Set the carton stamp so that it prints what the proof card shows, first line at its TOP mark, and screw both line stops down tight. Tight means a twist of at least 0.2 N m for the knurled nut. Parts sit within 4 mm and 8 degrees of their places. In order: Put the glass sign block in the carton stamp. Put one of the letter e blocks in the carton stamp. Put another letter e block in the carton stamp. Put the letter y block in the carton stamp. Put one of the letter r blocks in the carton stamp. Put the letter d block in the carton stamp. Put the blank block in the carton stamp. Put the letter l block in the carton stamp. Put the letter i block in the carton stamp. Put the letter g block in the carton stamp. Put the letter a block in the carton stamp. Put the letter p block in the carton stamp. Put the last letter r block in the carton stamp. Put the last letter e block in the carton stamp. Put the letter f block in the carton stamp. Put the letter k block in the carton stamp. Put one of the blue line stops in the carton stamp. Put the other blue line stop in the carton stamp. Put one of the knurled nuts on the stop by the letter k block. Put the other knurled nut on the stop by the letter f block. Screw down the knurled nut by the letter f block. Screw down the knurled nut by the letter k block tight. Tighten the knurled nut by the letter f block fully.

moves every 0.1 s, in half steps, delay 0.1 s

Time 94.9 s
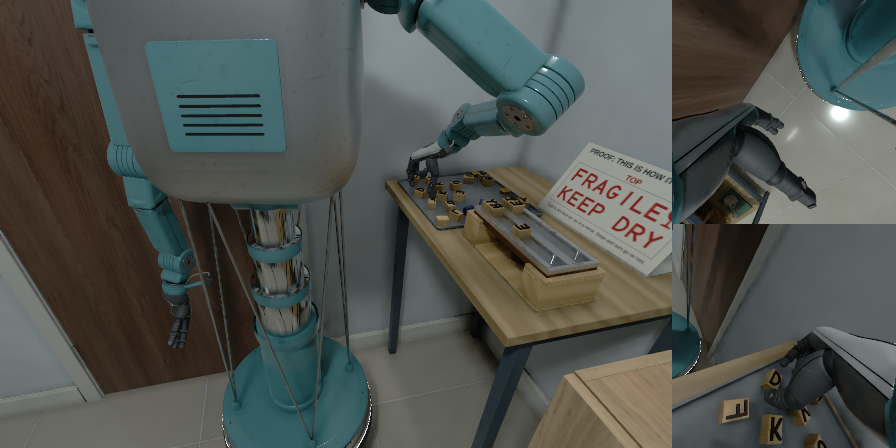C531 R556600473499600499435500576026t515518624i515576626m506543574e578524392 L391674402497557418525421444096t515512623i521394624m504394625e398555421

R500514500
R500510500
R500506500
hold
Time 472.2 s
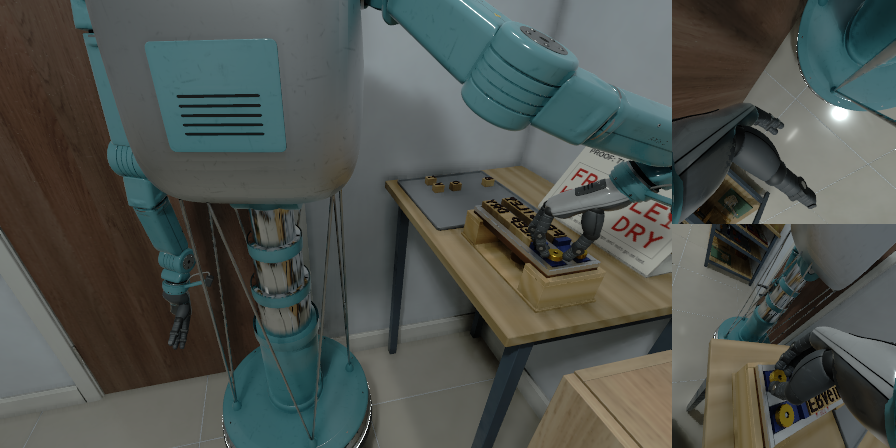C531 R592584373499600500417500556018t515530624i521563625m504563625e552511358 L391674402497557418525421444096t515512623i521394624m504394625e398555421

R498498500500566500500t501509497
R498500500500566500500t501511497i499493498
R498500500500566500500t501509498i499495499m500495499
R498500500500566500500i499495498e444506490
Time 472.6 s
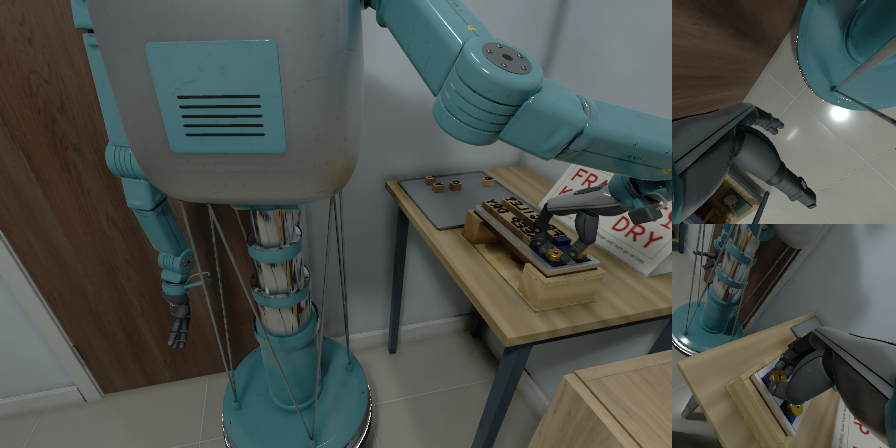C531 R592584373499600500453500588018t515530624i521563625m504563625e543515356 L391674401497557418525421444096t515512623i521394624m504394625e397555420

R500498500500568498500 Le500500500
R500500500500568498500t502510497m500495498
R498500500502566500500t502511497i500493498
R498500500502566500500t502509498i500494499e439500497
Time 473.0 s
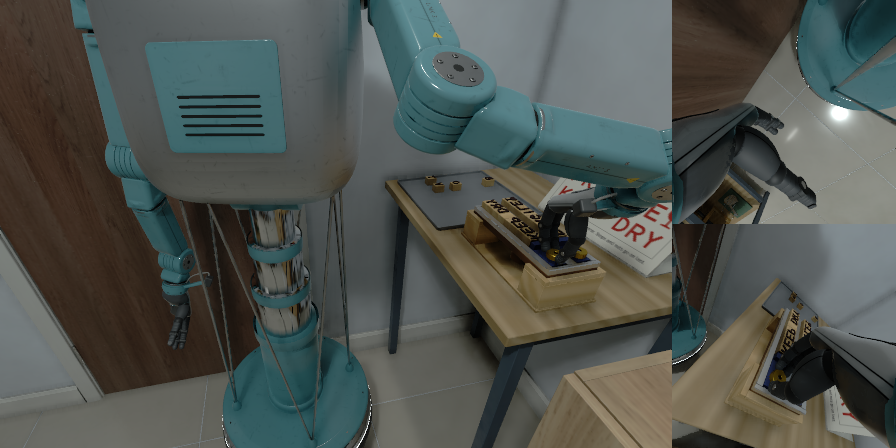C531 R592584373500600500501500600018t515531624i521563625m504563626e530516354 L391674401497557418525421444096t515512623i521394624m504394625e397555420

R500500500500566500500e442480490
R498500500500566500500t502511497i499493498 Le499500496
R498500500500566500500t501512496i499492497m501494497e442488498
R500500500500566500500t501513496e450472492
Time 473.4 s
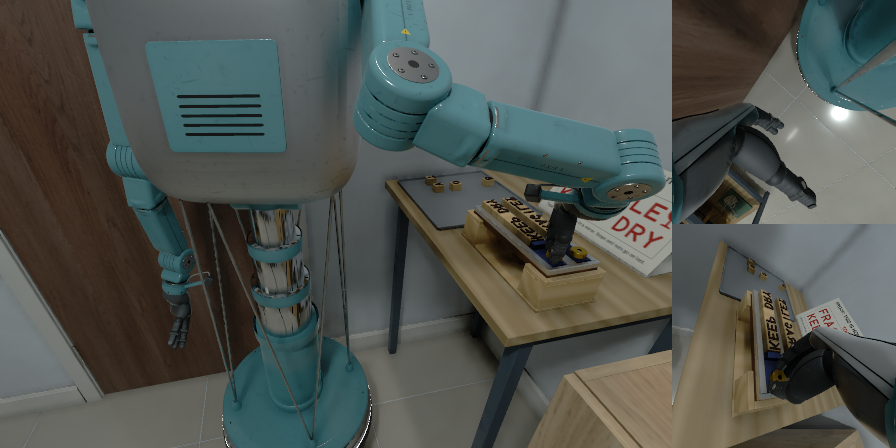C531 R592584373499600500548500588017t516531624i521563625m504563626e518515354 L391674402497557418525421444096t515512623i521394624m504394625e397555421

R500502500500566498500e458462490
R498502500500568498500m500494498 Le500500498
R498502500500568500500
R498500500500566500500e467502508
